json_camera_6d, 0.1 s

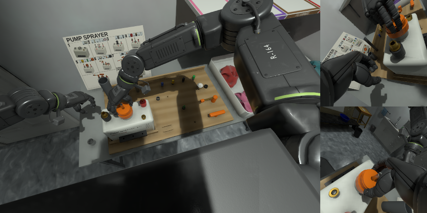R -148 7 522, 4 50 86, -86 46 -22, 50, tips 12 8 104, 21 71 105, 5 71 105, -8 36 47, -18 35 43. L -302 9 550, 0 48 88, -57 72 -40, 21, tips 12 -23 105, 20 -56 105, 5 -56 105, -8 -34 55, -18 -33 50. Base. Head -15 61. Camera 679, 0 -48 -88
{"right": {"position": [-0.148, 0.007, 0.522], "rotation": [0.506, 0.736, -0.449, -0.861, 0.456, -0.224], "gripper": 0.050, "thumb": [0.012, 0.008, 0.104], "index": [0.021, 0.071, 0.105], "middle": [0.005, 0.071, 0.105], "ring": [-0.008, 0.036, 0.047], "little": [-0.018, 0.035, 0.043]}, "left": {"position": [-0.302, 0.009, 0.550], "rotation": [0.823, 0.499, -0.272, -0.568, 0.722, -0.396], "gripper": 0.021, "thumb": [0.012, -0.023, 0.105], "index": [0.020, -0.056, 0.105], "middle": [0.005, -0.056, 0.105], "ring": [-0.008, -0.034, 0.055], "little": [-0.018, -0.033, 0.050]}, "base": [0.000, 0.000, 0.000], "head": [-0.264, 1.068]}

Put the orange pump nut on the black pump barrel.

{"right": {"position": [-0.146, 0.007, 0.523], "rotation": [0.224, 0.831, -0.509, -0.974, 0.203, -0.098], "gripper": 0.035, "thumb": [0.015, 0.027, 0.102], "index": [0.019, 0.061, 0.104], "middle": [0.005, 0.063, 0.104], "ring": [-0.008, 0.036, 0.046], "little": [-0.018, 0.035, 0.043]}, "left": {"position": [-0.303, 0.009, 0.551], "rotation": [0.823, 0.498, -0.271, -0.567, 0.722, -0.396], "gripper": 0.021, "thumb": [0.013, -0.023, 0.105], "index": [0.020, -0.056, 0.105], "middle": [0.005, -0.056, 0.105], "ring": [-0.008, -0.034, 0.056], "little": [-0.018, -0.033, 0.050]}, "base": [0.000, 0.000, 0.000], "head": [-0.264, 1.067]}
